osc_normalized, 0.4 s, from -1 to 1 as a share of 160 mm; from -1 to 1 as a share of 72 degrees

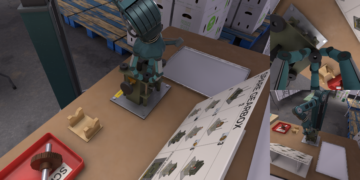R 257 -431 163, 0 0 -100, -53 -85 0, 24, tips 0 -20 152, 17 10 151, -18 10 151. Base. Camera 120 -893 571, 14 69 -70, 98 -19 1

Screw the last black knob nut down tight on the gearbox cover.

[-0.001, 0.000, 0.005, 0.003, 0.001, -0.294, 0.88, 0.000, 0.000, 0.000, -0.003, -0.003, -0.006, 0.003, 0.000, -0.006, 0.000, 0.000, 0.000]
